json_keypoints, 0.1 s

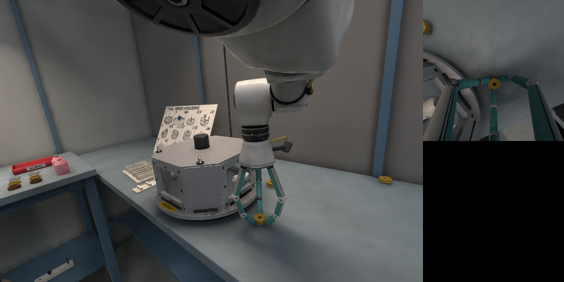R 530 -341 14, 1 0 -100, -87 -50 -1, 23, tips 0 -15 198, 16 9 199, -16 10 199. Base. Camera 170 -572 328, 67 70 -25, 70 -71 -10
{"arm": {"points": [529.2, -341.4, 134.5, 548.7, -330.8, 14.7, 511.9, -352.1, 14.3], "thumb": [0.0, -15.3, 198.4], "index": [16.3, 9.3, 199.1], "middle": [-16.0, 10.1, 199.3]}, "base": [0.0, 0.0, 0.000]}

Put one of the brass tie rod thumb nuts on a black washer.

{"arm": {"points": [529.5, -341.7, 144.0, 542.5, -334.9, 24.1, 518.7, -348.7, 23.9], "thumb": [0.0, 5.2, 190.8], "index": [-12.6, -6.6, 186.2], "middle": [11.9, -6.6, 186.1]}, "base": [-0.1, 0.0, 0.000]}
